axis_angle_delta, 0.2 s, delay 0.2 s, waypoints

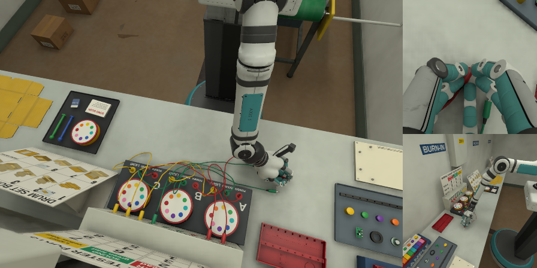R 594 329 34, 8 70 -71, 92 -32 -22, 17, tips 0 -17 147, 15 -4 146, 9 13 147, -10 14 147, -15 -6 147. Base. Camera 808 116 819, -37 -15 -92, -24 97 -6

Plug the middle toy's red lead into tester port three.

position: 0.0 0.2 0.0; rotation: 0.24 -0.58 -0.78 0.2; gripper: 0.2; thumb: 0.0 0.0 0.0; index: 0.0 0.0 0.0; middle: 0.1 0.0 0.0; ring: -0.1 -0.9 -0.4; little: 0.3 0.8 -0.3
base: 0.0 0.0 0.0
